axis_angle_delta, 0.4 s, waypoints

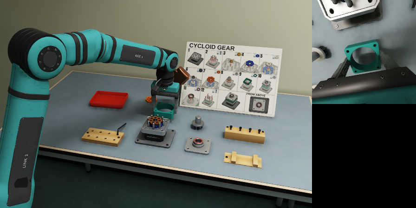R 685 -410 50, 0 0 -100, 11 99 0, 84. Camera -499 -557 749, 86 14 -49, 15 -99 -1

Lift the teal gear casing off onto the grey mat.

position: 0.0 0.1 -2.4; rotation: -0.11 0.42 0.90 0.6; gripper: 6.6
